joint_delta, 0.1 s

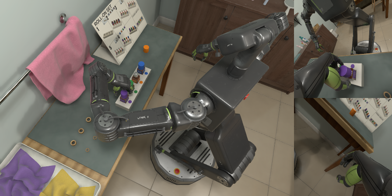R joints 32 92 -80 114 -118 9 -173, 317 -381 716, 0 0 -100, 87 49 0, 33, tips 15 23 124, 23 71 125, 6 71 125, -10 41 66, -21 39 60. L joints 92 60 -100 95 128 -83 -95, 394 255 890, 0 0 -100, 58 82 0, 36, tips 15 -12 125, 15 -82 125, 6 -44 74, -10 -41 64, -22 -40 58. Torso joints 368. Base. Camera -45 611 1836, 31 -39 -87, -71 -70 6

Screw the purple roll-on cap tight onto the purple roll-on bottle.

R500500500500500500500501t500500500i500500500m500500501r500500500l500499500 L492576509571481628676501t500500500i500500500m500500499r500500501l501500501 B500500500
